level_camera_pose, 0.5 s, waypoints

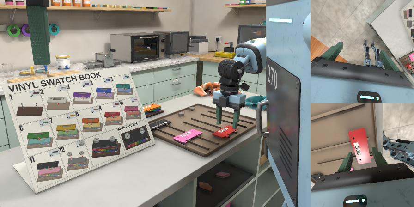R 273 386 956, 0 100 -1, 71 -1 -70, 58. L -165 49 306, 0 100 0, 19 0 98, 110. Base. Camera 434, 0 30 95, 100 0 0
R568597489500600499571499430058 L459512327500600500519500598110 B500500500

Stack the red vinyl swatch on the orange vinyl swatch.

R568599489500600500571500430058
